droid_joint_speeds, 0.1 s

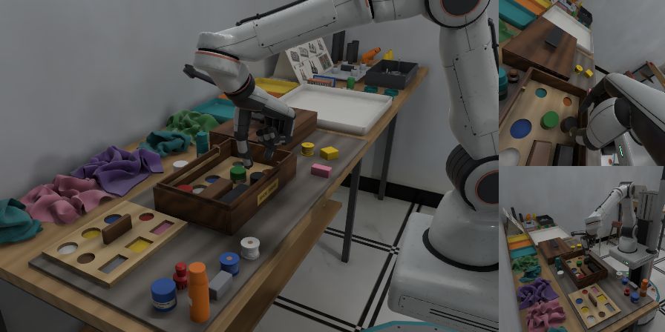R joints -20 15 96 -65 115 97, 528 49 102, 0 0 -100, -36 -93 -1, 24, tips 21 35 177, 22 99 178, 9 61 104, -14 57 93, -31 55 84. Torso joints 355. Camera 150 904 536, 38 -81 -44, -90 -43 1

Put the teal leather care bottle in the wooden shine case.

[0.03, -0.04, -0.32, -0.30, 0.32, -0.53, 0.82, 0.000, 0.000, 0.000, 0.000, 0.000, 0.000, 0.000, 0.000, 0.000, 0.000, 0.000, 0.000, 0.000, 0.000, 0.000, 0.000]
